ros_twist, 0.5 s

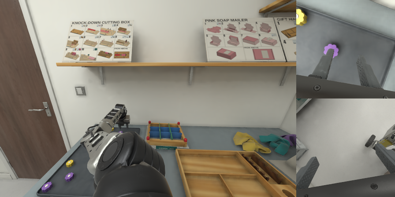R 272 -289 341, -32 -34 -88, -73 68 0, 110. L -17 803 69, 4 33 -94, 99 -12 0, 45. Base. Head 80 18. Camera 56 92 538, 17 94 -31, 98 -17 0

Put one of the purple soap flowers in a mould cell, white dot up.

right_twist: {linear: {x: 0.000, y: 0.000, z: 0.000}, angular: {x: 0.00, y: 0.00, z: 0.00}}
right_gripper: {position: 0.110}
left_twist: {linear: {x: -0.058, y: 0.005, z: -0.017}, angular: {x: 0.02, y: -0.02, z: 0.02}}
left_gripper: {position: 0.045}
cmd_vel: {linear: {x: 0.000, y: 0.000}, angular: {z: 0.000}}
head: {pan: 0.00, tilt: 0.00}
